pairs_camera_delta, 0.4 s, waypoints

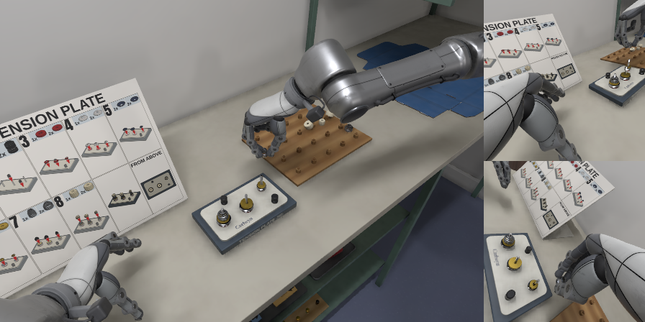R 50 -24 727, 4 73 69, -96 -16 22, 8, tips 16 36 134, 26 60 135, 7 62 135, -10 45 64. L -185 200 564, 41 46 79, 32 74 -60, 104, tips 9 10 133, 25 -112 135, 6 -113 135, -11 -113 131. Base. Camera 601, -4 -73 -68

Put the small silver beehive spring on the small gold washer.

R: position x=-6 y=+32 z=-13 rotation rx=-0.6 ry=-1.7 rz=-1.8 grip=-8 thumb thumb_x=+1 thumb_y=+6 thumb_z=-2 index index_x=-1 index_y=-3 index_z=-1 middle middle_x=+0 middle_y=-3 middle_z=-1 ring ring_x=+0 ring_y=+0 ring_z=+0 | L: position x=+0 y=+0 z=+0
